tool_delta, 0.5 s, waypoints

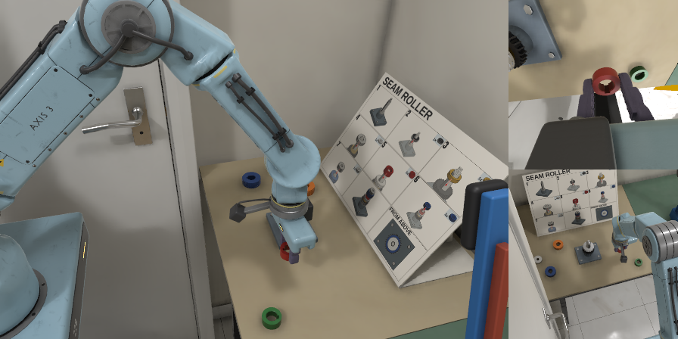R 61 576 542, 0 100 0, 31 0 -95, 34. Base. Camera 668, 0 60 80, 100 0 0

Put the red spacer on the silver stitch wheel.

R527440437500500505466 B500500500
